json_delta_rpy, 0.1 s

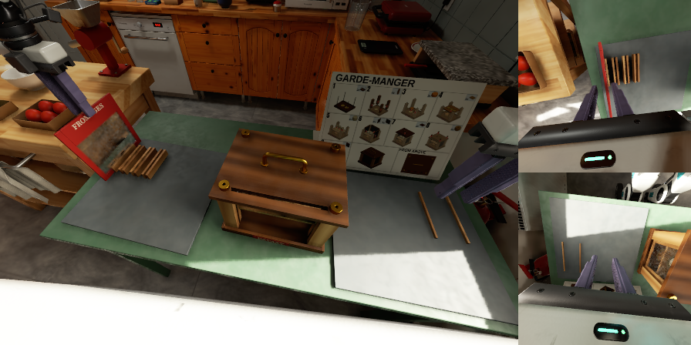R 372 -347 225, 0 0 -100, 13 99 0, 36. L 559 550 216, 0 0 -100, -14 -99 0, 34. Base. Head 6 53. Camera 144 8 540, 60 6 -80, 10 -99 0

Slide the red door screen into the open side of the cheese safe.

{"left": {"position": {"x": 0.0, "y": 0.0, "z": -4.3}}}
